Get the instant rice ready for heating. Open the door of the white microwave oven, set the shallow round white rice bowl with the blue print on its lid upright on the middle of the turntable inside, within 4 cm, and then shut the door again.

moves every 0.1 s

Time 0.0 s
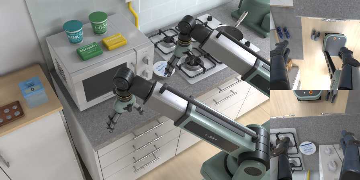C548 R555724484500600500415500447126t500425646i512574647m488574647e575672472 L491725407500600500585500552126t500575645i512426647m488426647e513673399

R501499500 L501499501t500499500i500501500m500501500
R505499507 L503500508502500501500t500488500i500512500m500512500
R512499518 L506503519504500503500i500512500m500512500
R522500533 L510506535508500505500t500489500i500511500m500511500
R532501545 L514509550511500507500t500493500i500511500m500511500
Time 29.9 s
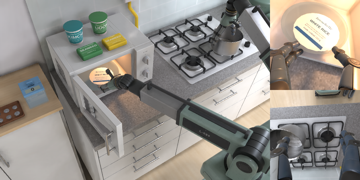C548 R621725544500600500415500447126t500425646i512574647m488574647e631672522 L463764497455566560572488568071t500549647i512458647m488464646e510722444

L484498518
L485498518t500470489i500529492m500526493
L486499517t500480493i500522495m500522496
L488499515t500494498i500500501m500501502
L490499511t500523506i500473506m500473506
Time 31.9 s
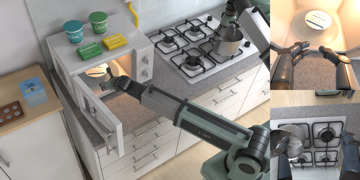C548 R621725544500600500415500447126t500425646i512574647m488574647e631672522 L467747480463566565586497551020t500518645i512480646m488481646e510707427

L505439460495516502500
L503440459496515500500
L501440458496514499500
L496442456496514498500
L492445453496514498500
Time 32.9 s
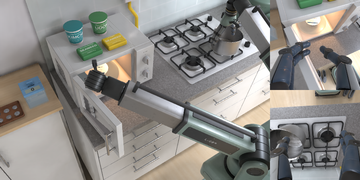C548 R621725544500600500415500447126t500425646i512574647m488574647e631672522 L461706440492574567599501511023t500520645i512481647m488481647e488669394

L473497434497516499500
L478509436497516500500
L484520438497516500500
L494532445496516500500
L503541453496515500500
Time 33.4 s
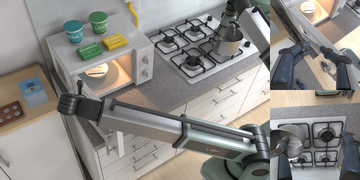C548 R621725543500600500415500447126t500425646i512574647m488574647e631672522 L453710414507577564599500488023t500520645i512481647m488481647e472671374

L513540470497512500500
L521531487498508501500
L526517504
L528507515499501500500
L529502522499498500500
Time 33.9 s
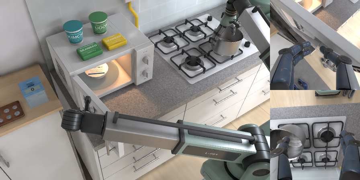C548 R621725543500600500415500447126t500425646i512574647m488574647e631672522 L460722408514579560597501477023t500520645i512481647m488481647e476680371

L530500526499495500500
L533500531500493500500
L537499535500491500500
L538498541500490500500
L537497547500490500500
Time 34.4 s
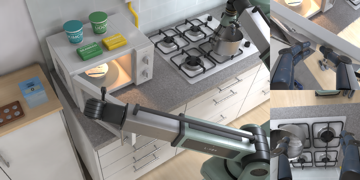C548 R621725543500600500415500447126t500425646i512574647m488574647e631672522 L474723421508579561599501487022t500520645i512481647m488481647e493681381

L534498551500490500500
L531499553500490500500
L526499555500489500500
L522499557500489500500
L516499558501488500500
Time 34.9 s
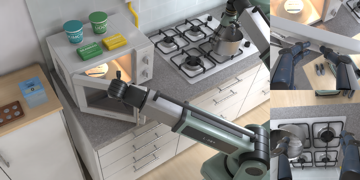C548 R621725544500600500415500447126t500425646i512574647m488574647e631672522 L485722441499579561600501500022t500520645i512481647m488481647e509681399

L512500558501487500500
L507500558501484500500
L503500558500481500500
L499499554500480500500
L496499550500481500500
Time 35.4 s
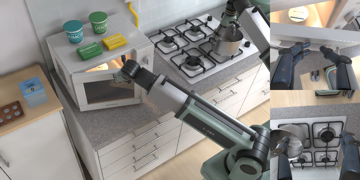C548 R621725544500600500415500447126t500425646i512574647m488574647e631672522 L489723467485579559597500525023t500520645i512481647m488481647e518682419

L493499541501483501500
L493499534501486501500
L493499527501488501500
L493499523500490500500
L493498519500491500500
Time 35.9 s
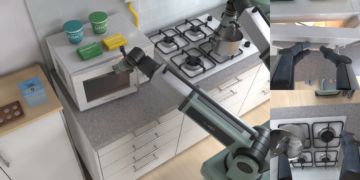C548 R621725544500600500415500447126t500425646i512574647m488574647e631672522 L486723481473579555590500543023t500520645i512481647m488481647e520681433

L494498517500493500500
L495498514500494500500
L495499512500495500500
hold
hold
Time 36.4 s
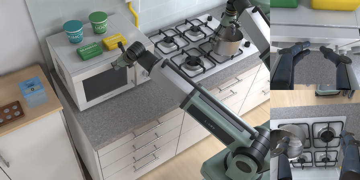C548 R621725544500600500415500447126t500425646i512574647m488574647e631672522 L483722487469579552586500552023t500520645i512481647m488481647e520681440

L500499502
hold
hold
L506497491t500509500i500490500m500492500
L513495480t500520500i500476500m500480500
L522492464t500531500i500465499m500469500
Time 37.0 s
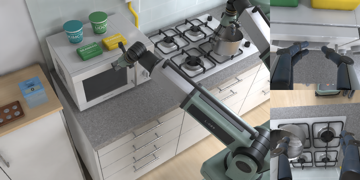C548 R621725544500600500415500447126t500425646i512574647m488574647e631672522 L484722486468579552585500552031t500525646i512476647m488477647e522681438

L527491457t500527500i500472500m500472500
L525491460i500484499
L520494470500500500500
L511496483i500499500
hold
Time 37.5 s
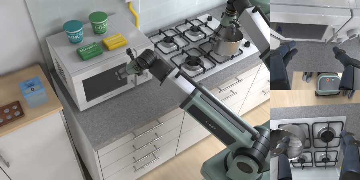C548 R621725544500600500415500447126t500425646i512574647m488574647e631672522 L493719471468579552585500552092t500555646i512445646m488446647e531679425

hold
hold
hold
hold
L501499500
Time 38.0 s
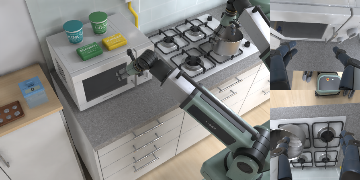C548 R621725544500600500415500447126t500425646i512574647m488574647e631672522 L493719470468579552585500552093t500555646i512445647m488446647e531679424

hold
hold
hold
hold
hold
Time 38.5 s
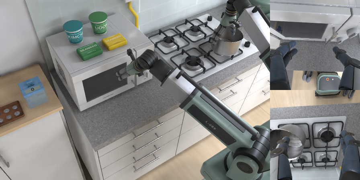C548 R621725544500600500415500447126t500425646i512574647m488574647e631672522 L494719470468579552585500552093t500555646i512445647m488446647e531679424

done
